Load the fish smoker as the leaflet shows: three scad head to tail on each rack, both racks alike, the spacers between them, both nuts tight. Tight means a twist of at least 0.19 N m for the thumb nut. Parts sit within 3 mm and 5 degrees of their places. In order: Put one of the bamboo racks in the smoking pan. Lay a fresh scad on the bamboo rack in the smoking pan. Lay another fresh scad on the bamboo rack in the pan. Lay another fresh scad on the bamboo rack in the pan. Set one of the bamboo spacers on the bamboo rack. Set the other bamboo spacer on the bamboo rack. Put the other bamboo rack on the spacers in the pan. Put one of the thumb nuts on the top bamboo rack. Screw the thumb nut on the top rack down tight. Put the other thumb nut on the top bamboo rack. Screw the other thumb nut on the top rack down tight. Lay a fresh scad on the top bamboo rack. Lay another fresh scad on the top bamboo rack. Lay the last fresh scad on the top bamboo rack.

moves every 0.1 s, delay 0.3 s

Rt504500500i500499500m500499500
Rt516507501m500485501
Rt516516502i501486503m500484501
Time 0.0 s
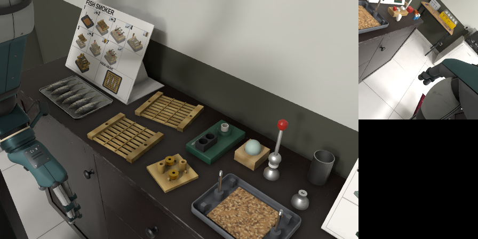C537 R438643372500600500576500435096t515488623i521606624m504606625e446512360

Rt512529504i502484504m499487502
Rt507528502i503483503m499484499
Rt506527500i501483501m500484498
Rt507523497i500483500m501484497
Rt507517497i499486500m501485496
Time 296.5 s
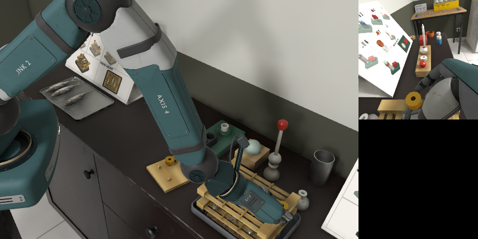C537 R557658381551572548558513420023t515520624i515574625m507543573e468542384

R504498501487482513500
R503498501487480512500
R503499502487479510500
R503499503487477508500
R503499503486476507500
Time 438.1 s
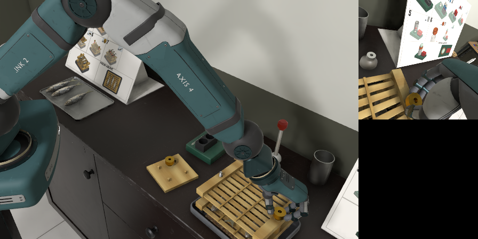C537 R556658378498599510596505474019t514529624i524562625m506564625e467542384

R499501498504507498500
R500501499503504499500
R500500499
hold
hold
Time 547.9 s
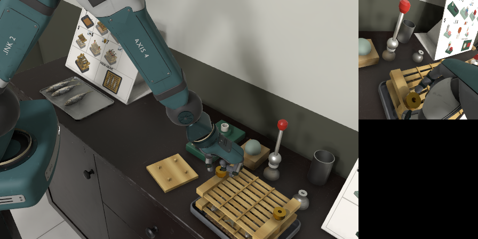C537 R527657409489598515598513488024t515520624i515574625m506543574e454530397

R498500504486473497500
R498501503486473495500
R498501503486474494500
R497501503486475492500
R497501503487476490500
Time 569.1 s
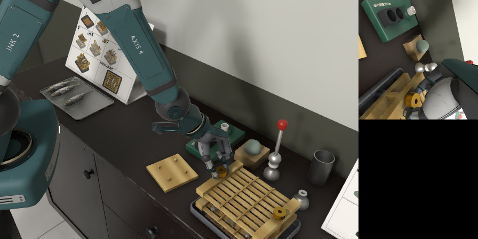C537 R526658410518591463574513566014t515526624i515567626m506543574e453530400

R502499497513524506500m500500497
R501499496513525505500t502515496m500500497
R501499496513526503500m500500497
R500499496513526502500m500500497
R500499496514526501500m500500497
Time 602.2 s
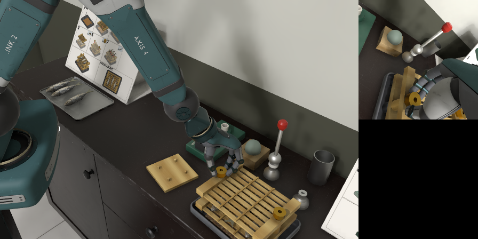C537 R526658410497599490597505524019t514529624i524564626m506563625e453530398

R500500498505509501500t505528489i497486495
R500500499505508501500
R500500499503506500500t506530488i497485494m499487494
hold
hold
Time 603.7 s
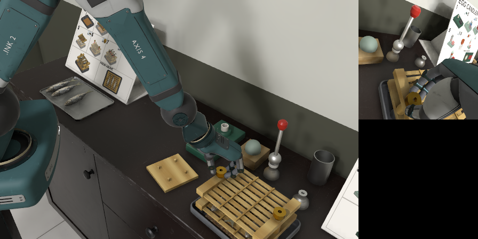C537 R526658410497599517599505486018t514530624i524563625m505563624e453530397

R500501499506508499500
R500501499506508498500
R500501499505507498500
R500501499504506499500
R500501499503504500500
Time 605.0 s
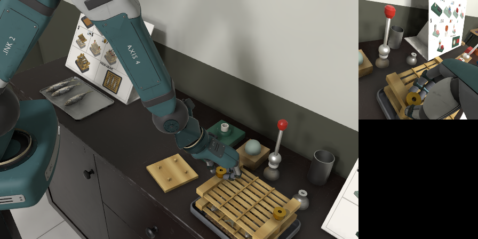C537 R526658409505595531594506467021t514528624i525564625m505563624e454530396

Ri499506500m501506501
Rt501497500
hold
R500499501497496500500
R500499501494492501500i500499500
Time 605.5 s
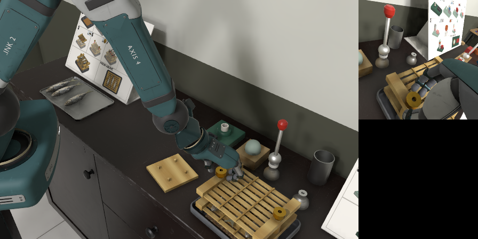C537 R526658409505595531594506466036t514521624i524572625m506572625e454530396

R501500501493490502500
R501500501492489503500
R501499502492488502500
R500499502492487501500
R500500502491487501500
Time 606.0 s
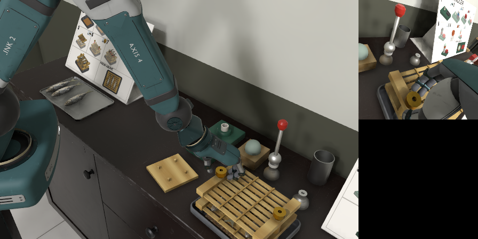C537 R526658409499598521598506480035t515521624i524571625m506572625e454530396

R501500502491486501500
R501500502491486500500
R500500502491486499500
R500500502492486499500
R500500501492487499500
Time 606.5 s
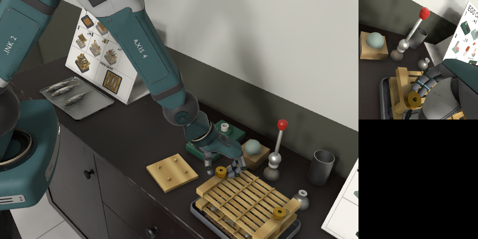C537 R527658409495600504600505505035t515521624i524571625m506572625e454530397

R500500501492487499500
R499500502492487498500
R499500502492487497500
R499500502493488497500
R499500501493489498500
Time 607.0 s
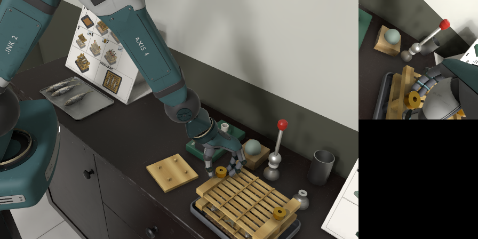C537 R527658409499599487596505529035t515521624i524571625m506572625e453530398

R498500501494491498500
R499500501497495498500
hold
R500500500
hold
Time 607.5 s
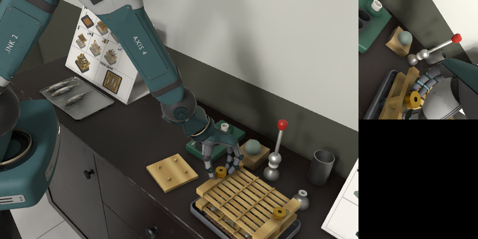C537 R526658410507597476589505545035t515521624i524571625m506572625e453530399

Rt500505500i500495500m500495500
hold
Rt500505500i500495500m500495500
Rt500505500i500495500m500495500
Rt500504500i500499500m500495500
Rt500501500m500498500
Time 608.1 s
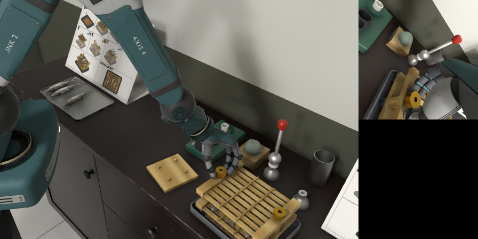C537 R526658410507597476589505545026t515526624i524567625m506567625e453530399

Rt501510497i499494498m500496498
Rt502520494i499489497m499491496
Rt502521493i499488497m499490496
R500499500502503501500t502521493i498488497m500490496
R501499499503505502500
R501499499504507502500t504523492i498486496m500489496
R501499500505508502500t504522492i498487496m499490496
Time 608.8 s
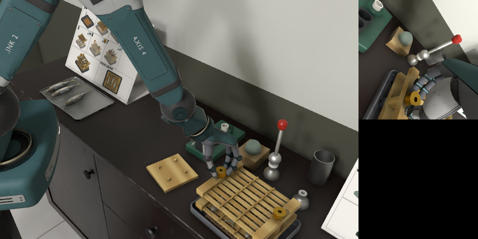C537 R526658410506597477590505544020t514530624i524565625m506564625e453530399

R501499499505508502500t504521493i498488496m499491496
R501499499505509502500t505524491i498488496m500490496
R502500498506509502500t505527490i498486495m500488495
R501500498506509502500t506530488i497485495m500487494
R501500498506509501500
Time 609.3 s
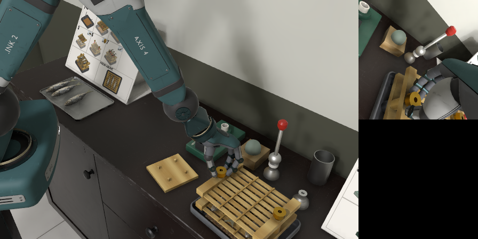C537 R526658410499599486595505531020t513529624i524564625m506563625e453530398

R501500498505509501500t507530488i497486495
R501499498505509501500
R501499498505509501500
R501500498505508500500
R501500499504506500500
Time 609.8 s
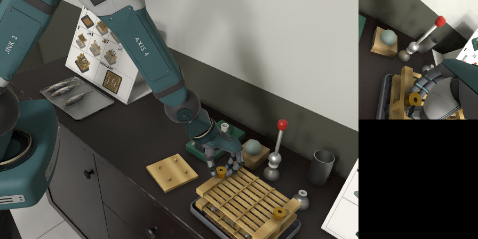C537 R527658410495600497599505515019t512529624i524563625m507563624e454530398

R501500499502504500500t510530488
hold
hold
R501500499502503500500
R501500499504506500500
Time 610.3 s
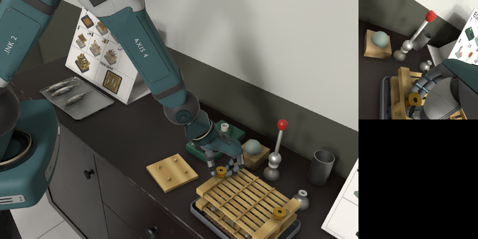C537 R527658410495600503600505506019t512529624i524563625m507563624e454530397

R501500499505507500500t511531487i497486495
R500500499505508500500
R500501498505509500500
R500501498506509500500
R500501499506509499500
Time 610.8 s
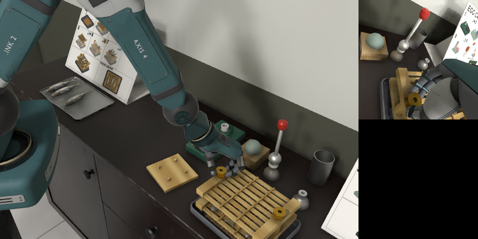C537 R527658410495599510600505496019t513529624i524563625m507563624e454530397

R500501499506509499500
R500501499506509499500
R500501499506509499500
R500501499506508499500
R499501499506508499500
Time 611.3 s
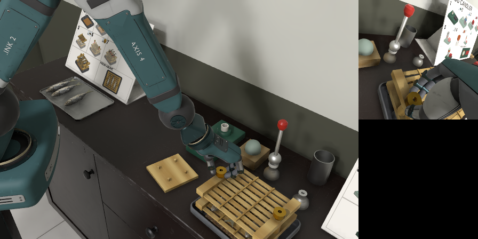C537 R527658410499598521598505480019t514529624i524563625m507563624e454530396

R499501499505508499500
R500501499505506499500
R500501499503504499500
hold
hold
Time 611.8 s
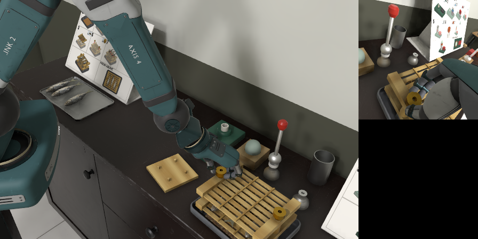C537 R526658409505595530594506468019t514530624i524563625m507563624e454530396

Rt508523492i498488496m499490497
Rt503508498i499496499m499497499
Rt500499500i500501500m500501500
Rt500497500i500503500m500503500
Rt501496500i500505500m501505500
Rt501493500i499508500m500509501
Rt502494500m500507501
Rt501497500i500503500m499503501
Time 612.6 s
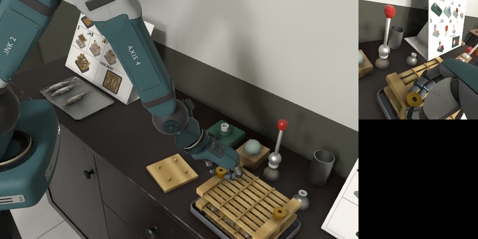C537 R527658409506595531594505466025t513526624i524566625m507566624e454530396

R500500500499499500500
R500500500497496501500
R501499501495493502500
R501499501493490502500
R501499501492489502500
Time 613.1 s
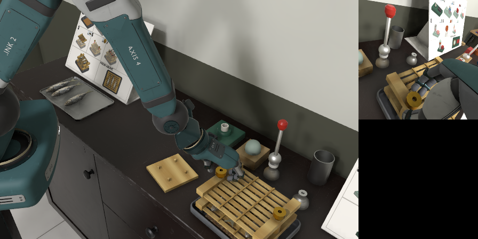C537 R526658409504595530595505469036t515521624i524572626m506572625e454530396

R501499502492488502500
R501499502492487501500
R500499502491486501500
R500499503491486501500
R500499503491486500500
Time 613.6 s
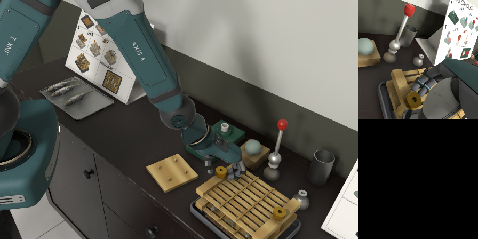C537 R527658409497599515599505489036t515521624i524572626m506572625e454530397

R500499502492486499500
R500500502492486499500
R500500502492486499500
R500500502492487499500
R499500502492487498500
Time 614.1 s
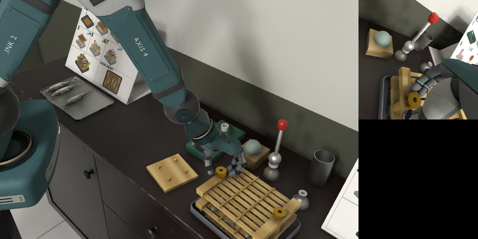C537 R527658410496600496599505515036t515521624i524572626m506572625e454530398

R499500502492487498500
R499500501493488497500
R499500501494490497500
R499501501494491498500
hold
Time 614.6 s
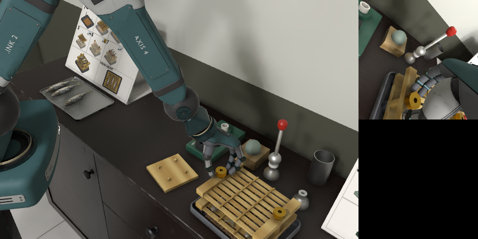C537 R527658410502598481592505538036t515521624i524572626m506572625e453530399

R500500500499498499500
hold
hold
Rt500505500i500494500m500495500
hold
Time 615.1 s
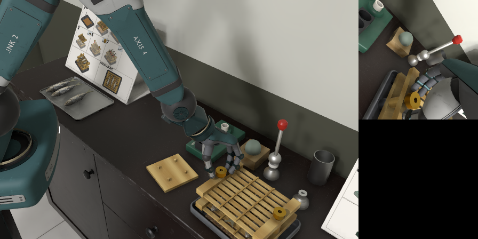C537 R526658410507597476589505546036t515521624i524572626m506572625e453530399

Rt500505500i500494500m500495500
Rt500504500i500494500m500495500
Rt500504500i500494500m500495500
Rt500499500i500499499m500495500
Rt500501500i499497499m500499500
R500500500502503501500t501512497i498492498m500496498
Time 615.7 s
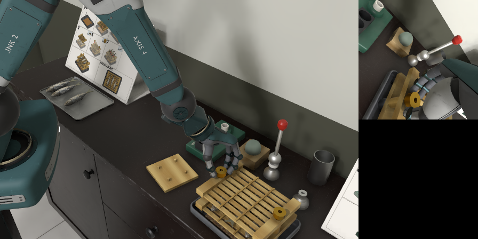C537 R527658410507597476589505546024t515526624i524565626m506566625e453530399

R500500499504506502500t502524493i498486497m500491496
R500500499505508502500i498487496
R500500499505508502500i498486496m500490496
R500500499505509502500t503523493
R500500499506509502500t504523492m499489495
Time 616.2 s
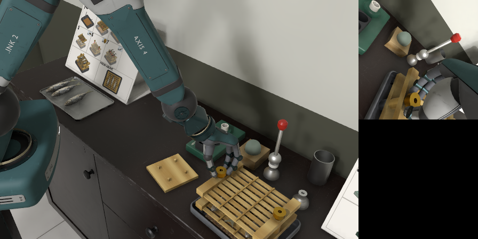C537 R527658410504598479591505541020t515528624i524563626m506563625e453530399

R500500498506510502500t505524492
R500500498506510502500t506527490i497485494m499488495
R500500498506510502500t507529489i497484494m499486495
R500500498506510501500t508530488m499486494
R500500498506510501500i496484494
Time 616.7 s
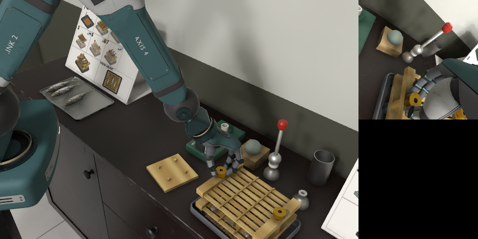C537 R527658410497599490597505524019t512529624i525562626m506563625e454530398

R500500498506510501500
R500500498506509501500
R500499498505509500500t511529489
R500500497505509500500
R500500497505508500500t513529489m500485494
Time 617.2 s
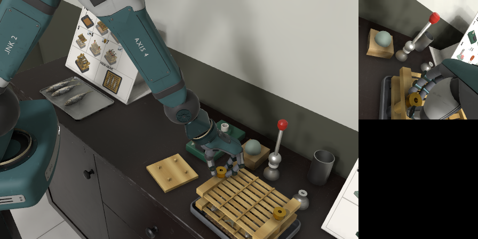C537 R527658410495600503600505507018t510530624i525561626m505563625e454530397

hold
hold
Rt513530488
hold
R500500498
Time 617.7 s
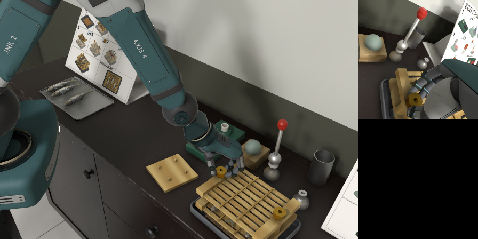C537 R527658410495599510600505496018t510530624i525561626m505563625e454530397

hold
Rt513530488i496483493
hold
hold
R499500498502504500500
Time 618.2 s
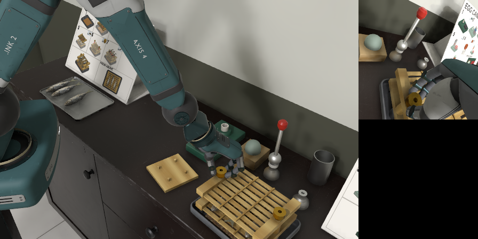C537 R527658410495599510600505496018t512529624i525562626m505563625e454530397

R499500497504507500500
R500501497505509500500
R500501497506509500500
R499501497506510499500
R499501497507510499500
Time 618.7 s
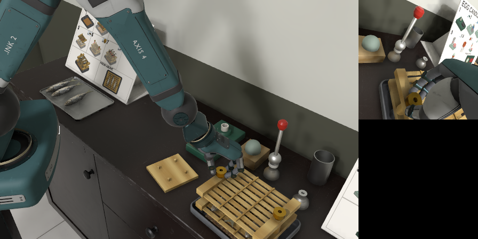C537 R527658410496599514599505490018t514529624i524562626m505563625e454530397

R499501497507510499500
R499501498506509498500
R499501498506508498500
R499501498505507499500
R499501498503505500500
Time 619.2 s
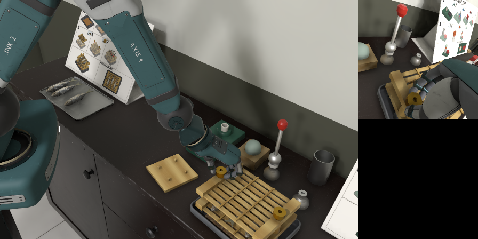C537 R527658410502597526596505474018t514529624i524562626m505563624e454530396

hold
hold
Rt511531487i497482493m500487495
hold
hold
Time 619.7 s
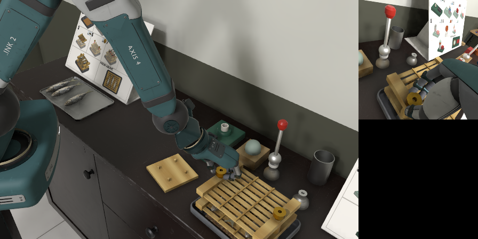C537 R526658409506595531594505467018t515529624i525562626m505563624e454530396

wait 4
Ri495481492
hold
hold
Rt509526490i497484494m500489496
Rt504511497i499493498m500495499
Rt500499500i500501500m500501500
Rt500497500i500503500m500503500
Rt500496500i499505500m500504500
Rt501491500i500511499m500510500
Rt501493500i500511499m501510500
Rt501496500i499506499m501505500
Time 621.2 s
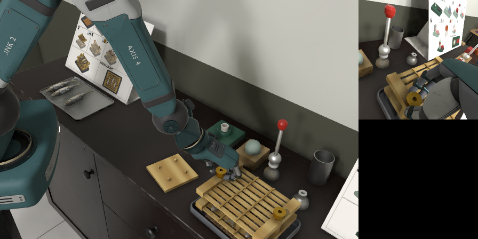C537 R526658409505595531594506466024t514527624i525565626m505565625e454530396

Ri499500500
hold
hold
hold
hold
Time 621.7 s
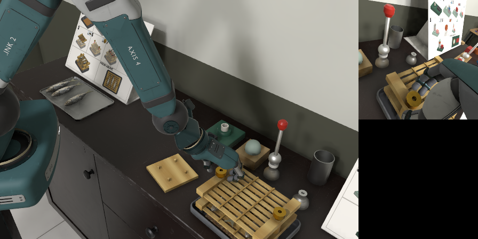C537 R526658409506595531594506466038t515520624i524573625m506573625e454530396

R500500501
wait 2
R500493501500499500500
R499486502499499501500
R498482503498497503500
R497482505497494506500
R497484507496492507500
R497486508495491507500
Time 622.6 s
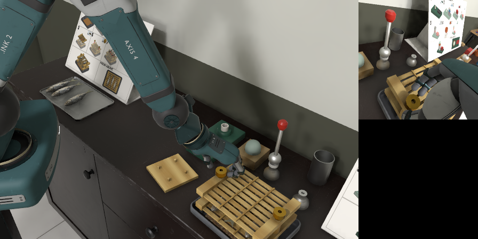C537 R526653410503595530595507468038t515520624i524573625m506573625e450527396

R497488508495491507500
R498490507496493506500
R499494504498496503500
hold
hold
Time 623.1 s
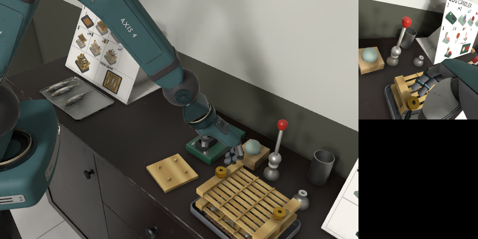C537 R524646413487597521597517482038t515520624i524573625m506573625e444524397

hold
Rt513512501i498493501m498492502
Rt512510502i498489499m498485495
Rt512511500i498488498m499485494
Rt510510499i499486497m500486494
Rt509508498i499488497m501487492
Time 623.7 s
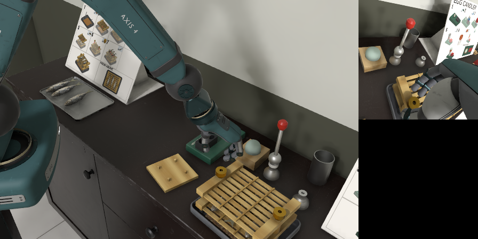C537 R524646414486597520597517483025t524527625i522568626m505567625e444524397

Rt508505499i499489497m500487492
Rt507502499i499490496m500488491
Rt506501499m500489490
Rt506500499m501490490
Rt506500499m500490490
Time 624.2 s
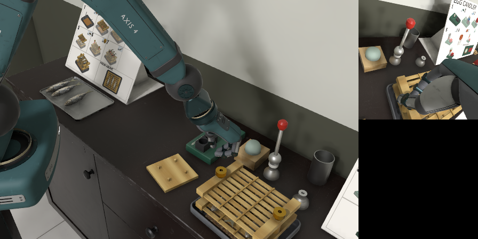C537 R523646414486597520597517483000t537537624i521549621m505545612e444524397

Rt506500499m500491489
Rt506500498m500492488
R499500502500499501500t505500498m500494489
R497500513500497502500t505500498m500497491
R494501525500495503500t505500498m500499493
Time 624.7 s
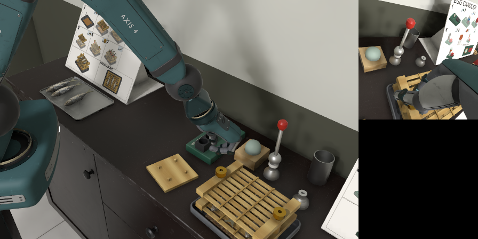C537 R523646414486597520597517483000t546537622i520546619m505530596e444524397

R493501532500494504500t505500498m500500494
R492501534500494504500t505501499m500501495
R492501535500494504500t505501499m500501495
R491501537500494504500t505501498m500501495
R491501539500493505500t505501497m500502495
